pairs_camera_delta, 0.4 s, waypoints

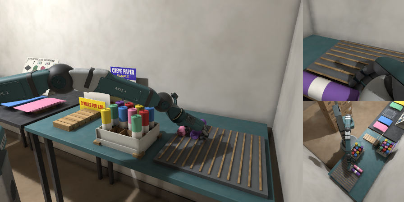R 195 140 846, 22 60 77, 89 21 -42, 46, tips 15 16 125, 21 77 126, 4 77 126. Base. Camera 432, 0 -95 -32

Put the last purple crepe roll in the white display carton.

position x=+0 y=+0 z=+0 grip=-12 thumb thumb_x=+0 thumb_y=+6 thumb_z=+0 index index_x=+0 index_y=-6 index_z=+0 middle middle_x=+0 middle_y=-6 middle_z=+0
